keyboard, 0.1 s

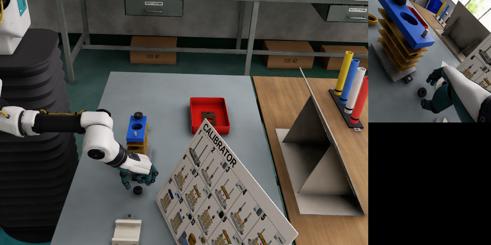R -116 839 851, 0 100 0, 91 0 40, 44, tips 15 17 125, 24 76 125, 6 76 125, -10 40 66, -22 39 60. Base. Camera 1683, 2 58 81, 100 -3 0

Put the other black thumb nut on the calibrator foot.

> f2
